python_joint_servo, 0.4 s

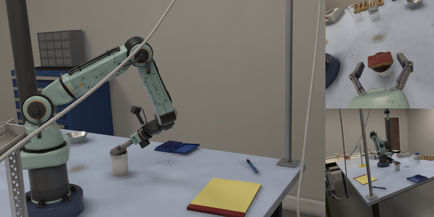R joints 3 59 20 107 -40 51 73, 206 209 839, -70 50 -52, 58 81 0, 82. Camera 141 -987 1211, 18 96 -20, 98 -19 -6
arm.servo_j([0.061, 1.037, 0.350, 1.871, -0.696, 0.894, 1.270])
arm.gripper.move(0.082)

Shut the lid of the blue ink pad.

arm.servo_j([0.104, 0.770, 0.436, 1.922, -0.608, 0.805, 1.614])
arm.gripper.move(0.044)
